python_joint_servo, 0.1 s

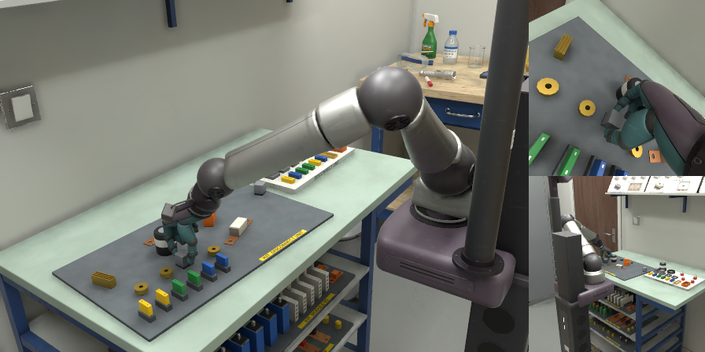R joints -86 51 -54 92 17 30 45, 482 384 35, 0 0 -100, 100 -7 0, 19, tips 15 23 125, 15 71 126, 7 44 74, -10 40 66, -21 39 60. Torso joints 657. Base. Camera -256 1037 654, 56 -72 -41, -80 -60 -4
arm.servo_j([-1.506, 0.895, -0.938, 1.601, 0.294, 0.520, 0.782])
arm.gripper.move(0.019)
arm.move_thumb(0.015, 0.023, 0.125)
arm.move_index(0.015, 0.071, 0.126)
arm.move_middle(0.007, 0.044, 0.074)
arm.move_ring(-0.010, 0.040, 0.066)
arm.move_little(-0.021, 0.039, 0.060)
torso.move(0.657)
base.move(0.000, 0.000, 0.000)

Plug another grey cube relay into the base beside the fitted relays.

arm.gripper.move(0.011)
arm.move_thumb(0.015, 0.028, 0.125)
arm.move_index(0.015, 0.065, 0.126)
arm.move_middle(0.006, 0.044, 0.074)
